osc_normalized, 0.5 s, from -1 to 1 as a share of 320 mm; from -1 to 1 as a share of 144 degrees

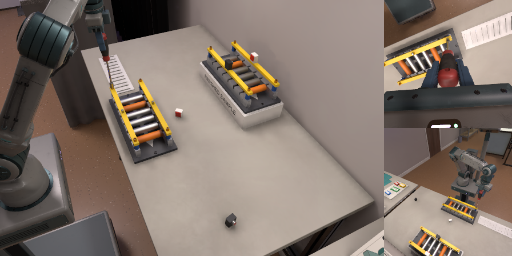R 423 292 280, 3 -1 -100, 27 96 0, 31. Base. Camera 313 -698 843, 29 63 -72, 91 -41 1

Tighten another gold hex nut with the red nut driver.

[-0.003, -0.001, 0.002, 0.001, 0.000, -0.400, 0.60, 0.000, 0.000, 0.000]
